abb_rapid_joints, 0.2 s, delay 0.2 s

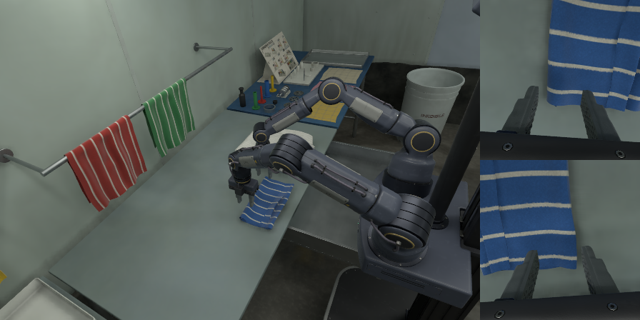R joints -10 68 1 60 -25 58 -65, 611 -79 896, 0 1 -100, 100 0 0, 46. L joints -6 66 5 63 -29 58 -64, 609 106 896, 1 0 -100, -100 -1 -1, 46. Torso joints 593. Base. Camera 137 808 1772, 44 -66 -61, -87 -48 -11
T_ROB_R: MoveAbsJ [-10.2,67.8,1.5,60.1,-24.6,58.4,-65.3], vmax, fine, tool0;
T_ROB_R: g_MoveTo 45.8;
T_ROB_L: MoveAbsJ [-6.2,65.7,4.7,63.1,-29.4,57.5,-64.1], vmax, fine, tool0;
T_ROB_L: g_MoveTo 45.8;
Set_torso [593.1];
Set_base [0.0,0.0,0.0];

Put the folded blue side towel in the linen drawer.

T_ROB_R: MoveAbsJ [-10.1,68.2,1.5,59.7,-24.6,58.4,-65.3], vmax, fine, tool0;
T_ROB_L: MoveAbsJ [-6.2,66.2,4.7,62.8,-29.4,57.3,-64.0], vmax, fine, tool0;
Set_base [0.1,0.0,0.0];
